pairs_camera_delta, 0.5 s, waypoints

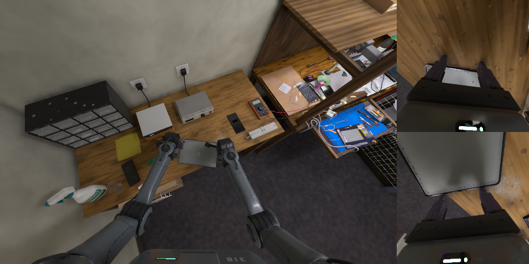R 134 144 934, 1 36 93, 13 -92 36, 74. L -135 112 946, 0 36 93, 12 -93 36, 72. Base. Camera 1017, 0 -36 -93

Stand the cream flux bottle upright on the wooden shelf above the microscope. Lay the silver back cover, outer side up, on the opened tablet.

R: position x=-6 y=-5 z=-20 rotation rx=+0.3 ry=-0.2 rz=+0.1 grip=+1 | L: position x=+5 y=-3 z=-20 rotation rx=-0.3 ry=+0.4 rz=+0.1 grip=-1 | base forward=+0 left=+0 turn_left=+0.0
